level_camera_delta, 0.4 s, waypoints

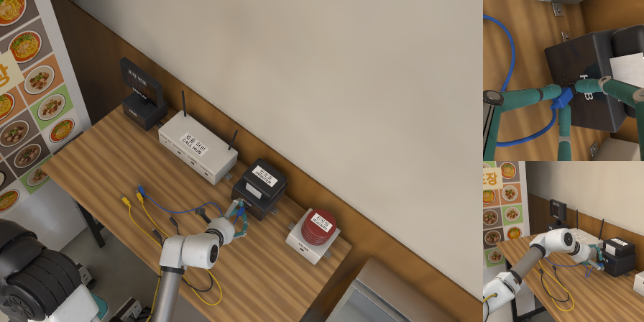R 123 1282 570, 39 62 68, 87 -50 -5, 21, tips 0 -10 201, 19 11 200, -15 10 202. Base. Camera 1335, 9 86 51, 99 -10 0

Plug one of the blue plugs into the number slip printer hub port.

R501502506507512495496t500502499i500500500m501497499
